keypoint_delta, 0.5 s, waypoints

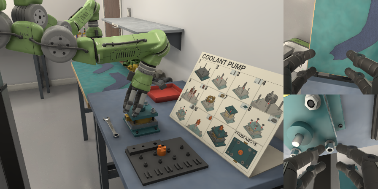R -46 384 800, -37 93 -3, 10 0 -100, 19, tips 18 -17 147, 18 18 146, -18 17 146, -18 -18 146. L -280 311 1434, 0 100 0, 86 0 51, 55, tips 19 35 146, 18 -36 146, -18 -35 147, -18 35 146. Base. Camera 481, 0 38 93, 100 1 0

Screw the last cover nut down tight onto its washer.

R496500512493499464528499466t500500500i500500500r500500500 L500500500t500500500i500499500m500500500r500500500 B500500500
